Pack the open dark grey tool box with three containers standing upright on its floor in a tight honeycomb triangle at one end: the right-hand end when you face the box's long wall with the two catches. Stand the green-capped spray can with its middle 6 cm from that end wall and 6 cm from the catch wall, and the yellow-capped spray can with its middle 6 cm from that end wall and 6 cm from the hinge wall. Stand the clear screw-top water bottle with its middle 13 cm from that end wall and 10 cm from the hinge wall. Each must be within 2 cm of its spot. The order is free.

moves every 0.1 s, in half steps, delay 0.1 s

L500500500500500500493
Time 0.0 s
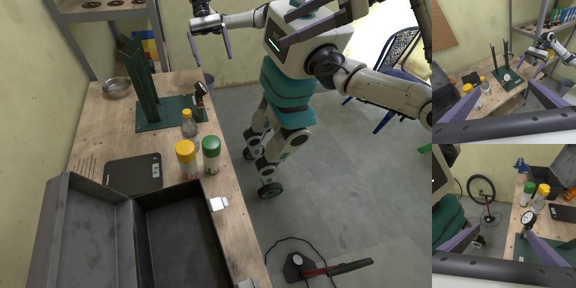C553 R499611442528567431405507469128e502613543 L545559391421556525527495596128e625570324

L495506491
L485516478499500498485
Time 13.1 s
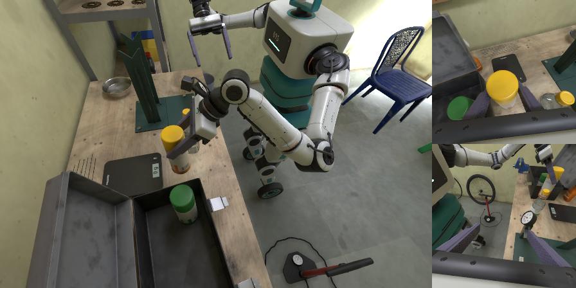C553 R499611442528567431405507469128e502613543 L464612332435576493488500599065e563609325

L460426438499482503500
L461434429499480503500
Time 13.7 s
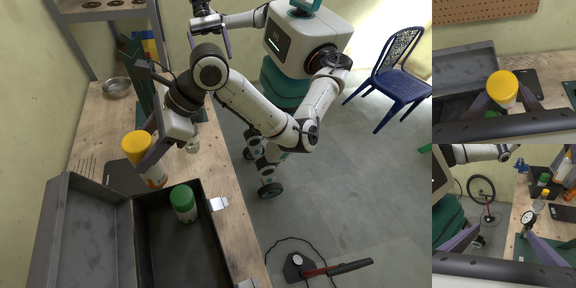C553 R499611442528567431405507469128e502613543 L453596307437575480469499595065e551594329

L507528421498492501500
L511542438498494501500e514524493
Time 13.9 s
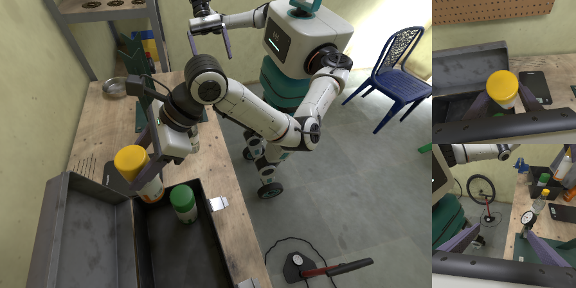C553 R499611442528567431405507469128e502613543 L453598298438575478466500594065e552594328

L508544463e519530493
L505538483e516520492
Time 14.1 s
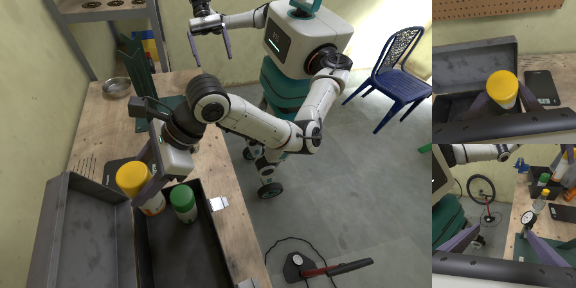C553 R499611442528567431405507469128e502613543 L454604293438575477465500594065e554597327

L502518495e511510496
Le501506502
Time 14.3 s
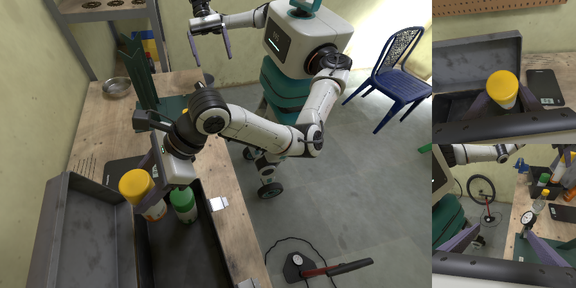C553 R499611442528567431405507469128e502613543 L454607293438575477465500594065e555599327

L501498502
L501500502
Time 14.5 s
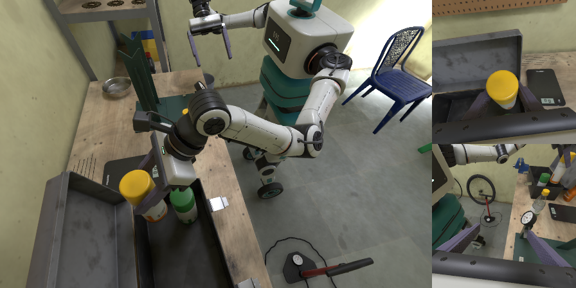C553 R499611442528567431405507469128e502613543 L454606293438575477465500594065e555599327

hold
hold
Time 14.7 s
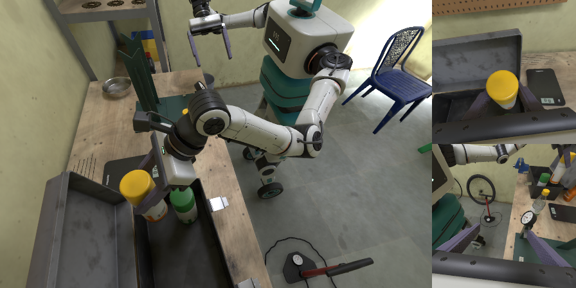C553 R499611442528567431405507469128e502613543 L454607293438575477465500594065e555599327

L501516502
L501540502
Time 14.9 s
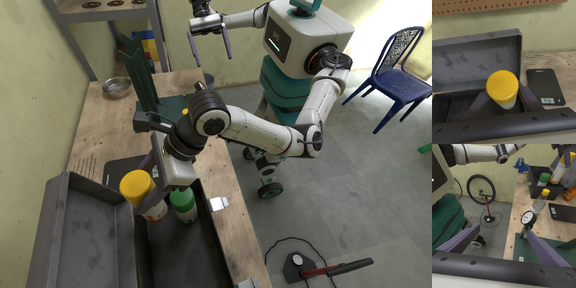C553 R499611442528567431405507469128e502613543 L454608293438575477465500594065e555600327

L502568499
L501586497
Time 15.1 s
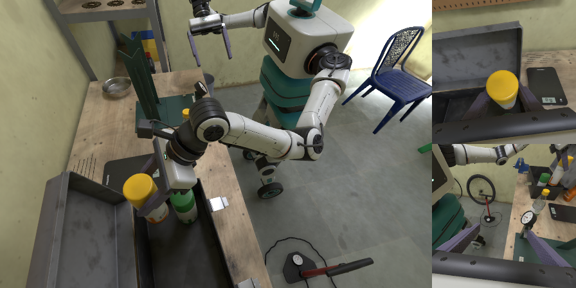C553 R499611442528567431405507469128e502613543 L454615293438575477465500594065e558604326

L500592500
L501584502
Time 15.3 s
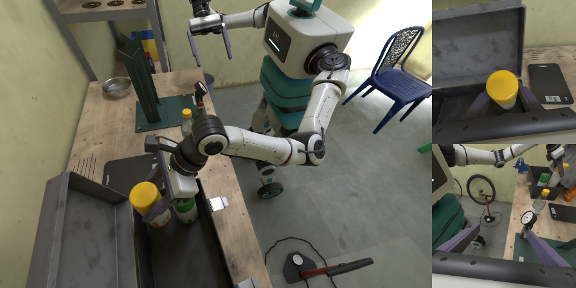C553 R499611442528567431405507469128e502613543 L454626293438575477465500594065e561609326

L503562501
L503542501
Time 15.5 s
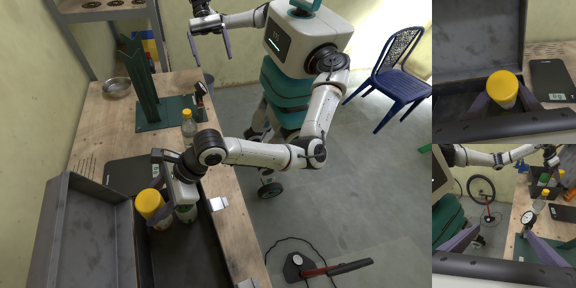C553 R499611442528567431405507469128e502613543 L454634293438575477465500594065e563612326

L501528502
L500520500
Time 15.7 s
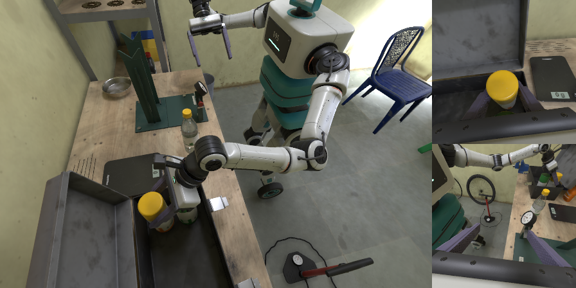C553 R499611442528567431405507469128e502613543 L454637293438575477465500594065e564614326

hold
L501500502
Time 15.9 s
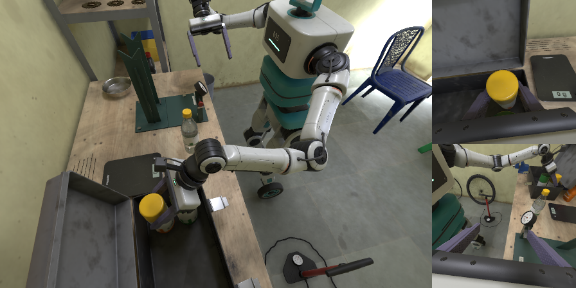C553 R499611442528567431405507469128e502613543 L454639293438575477465500594065e564614326

hold
hold
